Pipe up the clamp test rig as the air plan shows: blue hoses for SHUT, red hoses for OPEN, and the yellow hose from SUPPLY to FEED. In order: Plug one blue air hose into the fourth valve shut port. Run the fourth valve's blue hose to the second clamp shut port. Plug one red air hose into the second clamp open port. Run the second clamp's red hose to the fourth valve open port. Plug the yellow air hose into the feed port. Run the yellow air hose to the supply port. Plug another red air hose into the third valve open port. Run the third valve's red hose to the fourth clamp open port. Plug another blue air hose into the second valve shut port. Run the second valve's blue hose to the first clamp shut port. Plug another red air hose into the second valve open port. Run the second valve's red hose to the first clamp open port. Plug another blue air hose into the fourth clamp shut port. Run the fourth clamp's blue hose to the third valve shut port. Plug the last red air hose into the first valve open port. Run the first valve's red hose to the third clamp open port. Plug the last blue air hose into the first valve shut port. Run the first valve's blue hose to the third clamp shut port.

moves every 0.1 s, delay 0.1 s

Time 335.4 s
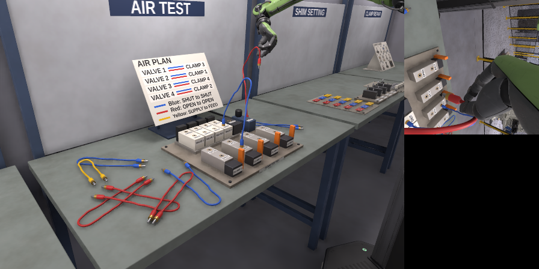C523 R565535569445566449580523444000t521541625i521559627m506533591r489539606e628467575

hold
hold
hold
hold
R500499499500500501500
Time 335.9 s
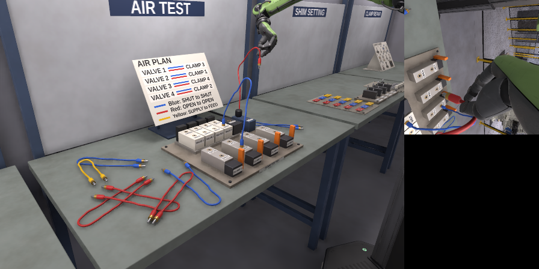C523 R565535569445566449580523444000t521541625i521559627m506533591r489539606e628467575

hold
R498497498501499500500
R492488491503498498500
R486481484504497497500
R484480482505498497500
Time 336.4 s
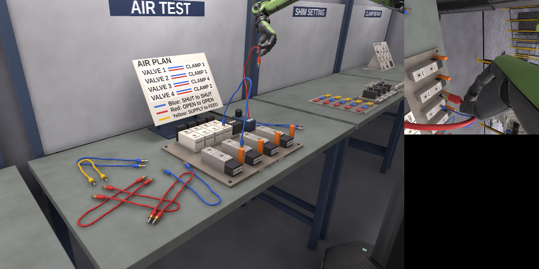C523 R564533567446567449581523446000t521541625i521559627m506533591r489539606e627465574

R486482483505499498500
R488485486504500498500
R489487488504501498500
R490488489503502499500
R492490490503502499500
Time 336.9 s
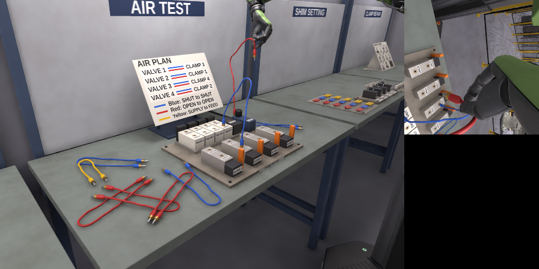C523 R557525559450574454583524449000t521541625i521559627m506533591r489539606e621458566

R494492492503501499500
R495494494502501500500
hold
hold
hold
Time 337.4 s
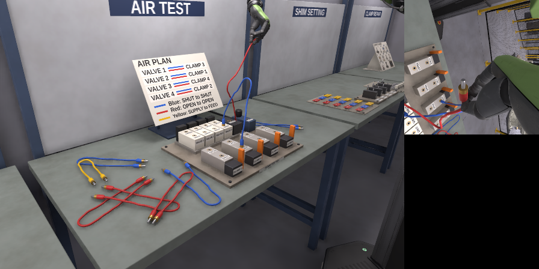C523 R554521555450576459582525448000t520543624i521558627m506533591r489539606e620454564

hold
hold
hold
hold
hold
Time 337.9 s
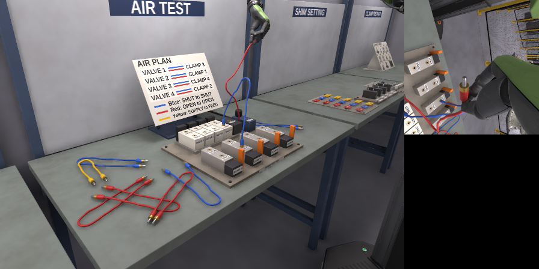C523 R554521555450576458582525448000t520543624i521558627m506533591r489539606e620454564

hold
hold
hold
hold
hold
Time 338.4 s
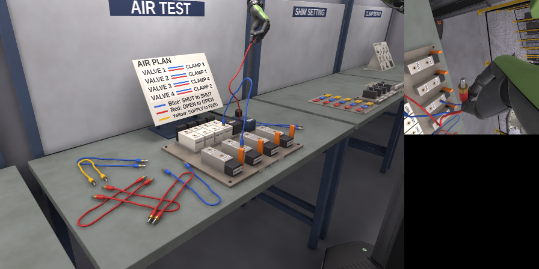C523 R554521556450576458582525448000t520543624i521558627m506533591r489539606e620454564

hold
hold
R500499499
R500495499e499495499
R500487499e499487499
